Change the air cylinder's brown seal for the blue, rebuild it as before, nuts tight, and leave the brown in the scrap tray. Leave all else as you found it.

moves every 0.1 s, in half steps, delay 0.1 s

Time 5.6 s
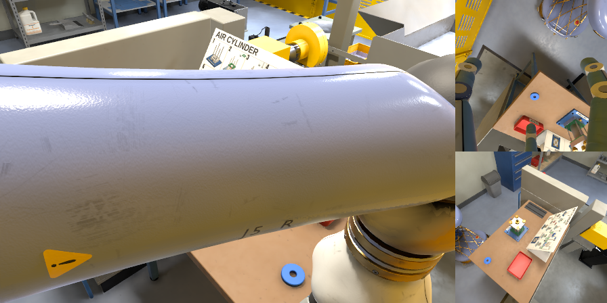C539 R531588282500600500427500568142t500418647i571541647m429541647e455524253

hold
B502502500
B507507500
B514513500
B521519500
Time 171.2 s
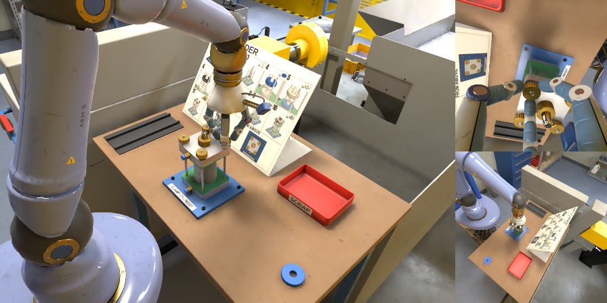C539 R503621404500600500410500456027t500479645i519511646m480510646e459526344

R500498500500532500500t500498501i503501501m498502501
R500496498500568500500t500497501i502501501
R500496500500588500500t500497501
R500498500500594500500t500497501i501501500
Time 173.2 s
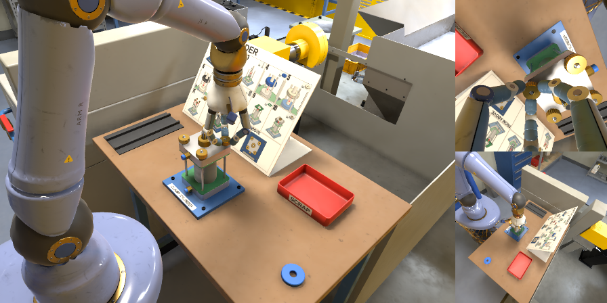C539 R503620404500600500403500525021t500482646i516510645m483509646e457526345

R500496500500406500500t500514493i482488489m522489487
R502496498500408500500t500515492i482487488m523488486
R502496498500426500500
R502496498500462500500i483488489m522488487
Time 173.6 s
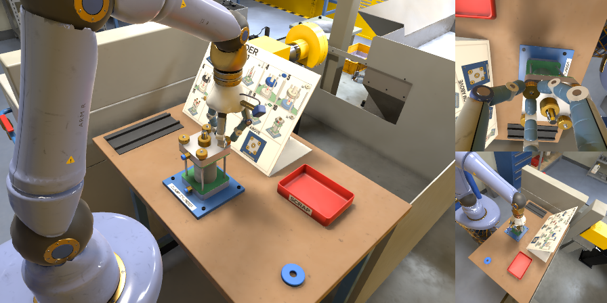C539 R503620404500600499408499461020t500482645i515510645m484509646e459526344

R502496498500488500500
Rt500515492i482488488m523488486
hold
R500500500500500500500
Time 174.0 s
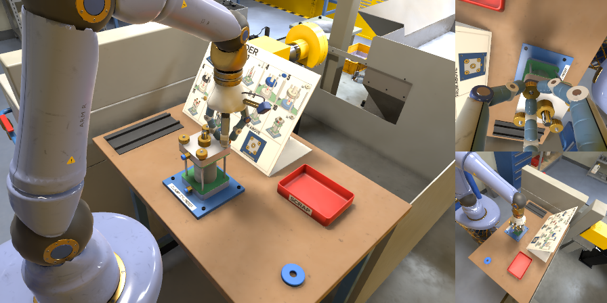C539 R503620404499600499411499455020t500482645i515509645m484509646e459526344

hold
R500498498
hold
Rt500511495i487491493m516490491
Rt500503499i496497498m505497498
Rt500499500i501500500m500501500
Rt500499500i501501500m499501500
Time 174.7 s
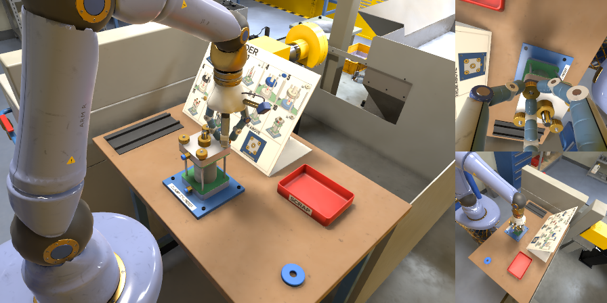C539 R503620404499600499411499455024t500480646i517510646m482510647e459526344

Rt500499500i501501500m499501500
Rt500498500i502501500m499501500
Rt500497499i503502499m498502499
hold
Rt500499500i502501500m498501500
Rt500498501i502501501
